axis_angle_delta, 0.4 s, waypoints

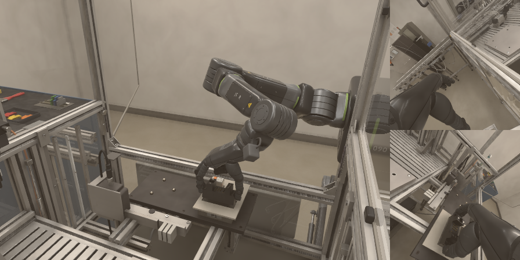R 449 -412 54, -2 0 -100, -1 -100 0, 74, tips 16 3 125, 23 92 125, 6 93 126, -10 42 56, -22 42 51. L 496 -5 226, 0 0 -100, -100 0 0, 96, tips 15 12 123, 21 -106 124, 4 -106 125, -13 -107 122, -28 -104 102. Camera 1001 -235 481, -83 -36 -42, -39 92 -1

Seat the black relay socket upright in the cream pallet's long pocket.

right position: 0.1 0.0 -0.3; rotation: 0.12 0.99 0.10 4.9; gripper: 5.9; thumb: 0.1 1.5 0.0; index: -0.1 -0.9 0.1; middle: 0.0 -0.8 0.0; ring: 0.0 -0.1 0.0; little: 0.1 -0.1 0.1
left position: 0.0 0.0 0.0
